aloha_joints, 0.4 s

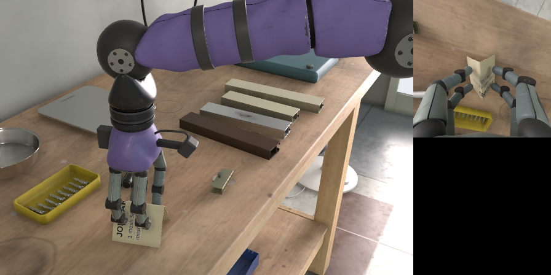R joints 62 70 -2 32 2 78 -82, 375 -615 927, 0 0 -100, 95 32 -1, 35, tips 18 -24 147, 18 26 147, -18 25 147, -18 -26 147. Torso joints 569. Camera 814 -235 1390, -74 -44 -51, -52 85 1
[1.085, 1.221, -0.042, 0.561, 0.035, 1.361, -1.428, 0.27, 0.018, -0.024, 0.147, 0.018, 0.026, 0.147, -0.018, 0.025, 0.147, -0.018, -0.026, 0.147, 0.569]

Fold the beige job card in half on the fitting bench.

[1.085, 1.220, -0.042, 0.561, 0.035, 1.361, -1.428, 0.22, 0.018, -0.020, 0.147, 0.018, 0.021, 0.146, -0.018, 0.021, 0.147, -0.018, -0.021, 0.147, 0.569]
